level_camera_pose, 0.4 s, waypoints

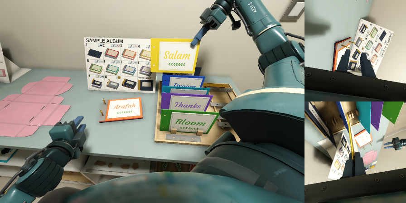R 176 181 547, -58 80 -14, -8 -23 -97, 3. L -267 376 274, -12 34 93, -4 -94 34, 26. Base. Head -36 44. Camera 487, 0 70 72, 100 0 0
R544545387442580486492477403003 L433594318488534593496406534026 B500500500 E500500

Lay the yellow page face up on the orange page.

R519554379440564452495437422000 L437590323493510599498401510026
